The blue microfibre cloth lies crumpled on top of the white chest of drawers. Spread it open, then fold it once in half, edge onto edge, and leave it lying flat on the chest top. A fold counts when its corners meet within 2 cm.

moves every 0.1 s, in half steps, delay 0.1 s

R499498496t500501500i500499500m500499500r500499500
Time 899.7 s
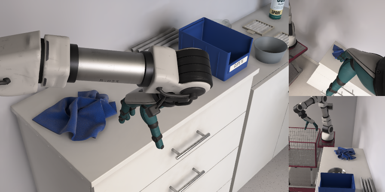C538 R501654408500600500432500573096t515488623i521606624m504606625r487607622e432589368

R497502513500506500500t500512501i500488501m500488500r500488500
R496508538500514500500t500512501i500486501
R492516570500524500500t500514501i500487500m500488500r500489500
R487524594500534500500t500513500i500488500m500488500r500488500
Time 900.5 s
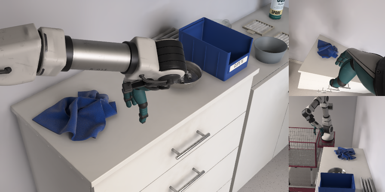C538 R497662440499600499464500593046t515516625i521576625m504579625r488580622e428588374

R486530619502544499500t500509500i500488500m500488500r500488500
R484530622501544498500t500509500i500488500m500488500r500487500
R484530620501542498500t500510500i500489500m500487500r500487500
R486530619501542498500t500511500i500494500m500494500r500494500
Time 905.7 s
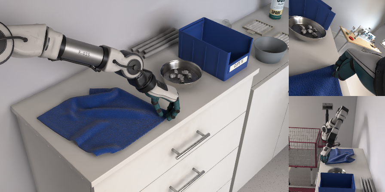C538 R518703484500600500599500515007t515537624i521561627m504557625r487557622e413614435

R461416479500480500500t500500501i500497499
R446436475500466500500t501500500i500496499
R439466473500456500500i500496499
R433486472501450502500
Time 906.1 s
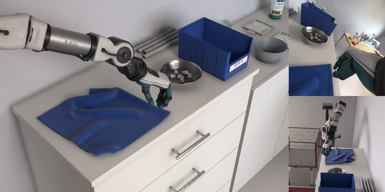C538 R508691479500600500594500535005t515537625i521558626m504557625r487557622e410600419

R434488470501450502500
R432488470500450500500
R433488472500450500500
R433488472501450502500
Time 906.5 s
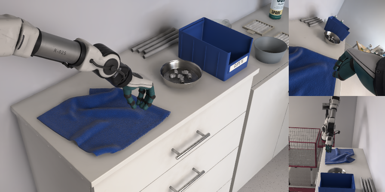C538 R494690474501600500575500566005t515537624i521557626m504557625r487557622e413590398

R435486472501450502500
R435486472501450502500
R435486472501450502500
R437488473501452502500
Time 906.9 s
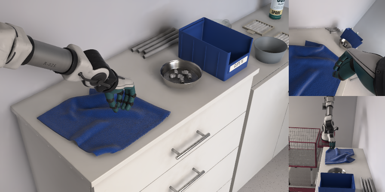C538 R480688468501600500547500588005t515537624i521557626m504557625r487557622e415586382

R441490474501456502500
R455490479501466502500
R469494485501476502500
R483494492500486500500
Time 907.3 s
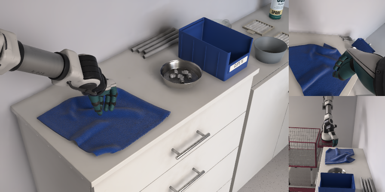C538 R470686465500600500523500597005t515537624i521557626m504557625r487557622e412585376

hold
R499498496
hold
R500498500501500502500
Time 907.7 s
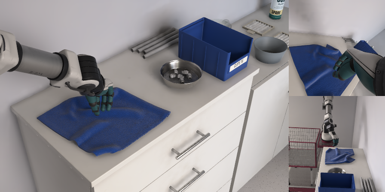C538 R470686464500600500521500598005t515537624i521557626m504557625r487557622e412585376

R495498522501494502500
R492500548500486500500
R485502576500480500500
R482504598500474500500
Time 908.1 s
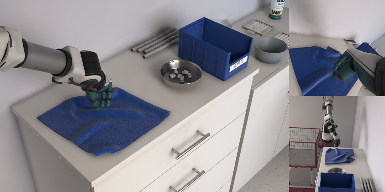C538 R468687474500600500512500599005t515537624i521557626m504557625r487557622e416587382

R479504611500470500500
R478504615502470499500
R478502613502470499500
R478504615502470499500
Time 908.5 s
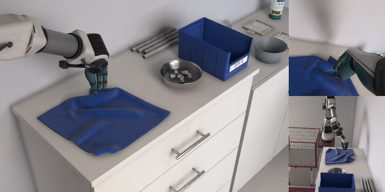C538 R463688498500600499491501600005t515537624i521557626m504557625r487557622e424593398

R481504608502472499500
R480504598502474501500
R487500576502480501500
R489500554502484499500
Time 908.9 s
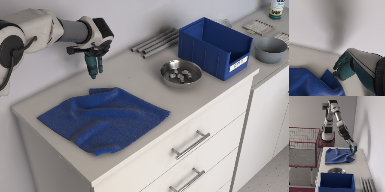C538 R460690518500600500472500596005t515537624i521557626m504557625r487557622e430602414

R494496526
R498496507
hold
hold
